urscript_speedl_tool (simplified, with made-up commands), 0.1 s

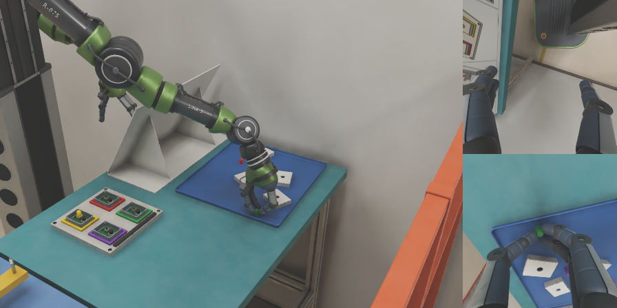R 80 812 1093, -4 100 8, -80 -8 59, 4, tips 0 -11 144, 12 11 146, -12 8 145. L -377 750 1516, 11 99 -4, -93 12 35, 126, tips 0 75 145, 12 -74 147, -12 -74 147. Base. Camera 1695, 0 50 86, 100 -1 0

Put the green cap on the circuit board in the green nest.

right: speedl(in_tool([0.016, 0.022, -0.075, 0.00, 0.00, 0.08]), a=5)
right: rq_move(255)
right: set_thumb([0.000, 0.000, 0.000])
right: set_index([0.000, 0.000, 0.000])
right: set_middle([0.000, 0.000, 0.000])
left: speedl(in_tool([0.000, 0.000, 0.000, 0.00, 0.00, 0.00]), a=5)
left: rq_move(0)
left: set_thumb([0.000, 0.000, 0.000])
left: set_index([0.000, 0.000, 0.000])
left: set_middle([0.000, 0.000, 0.000])
set_base([0.000, 0.000, 0.00])
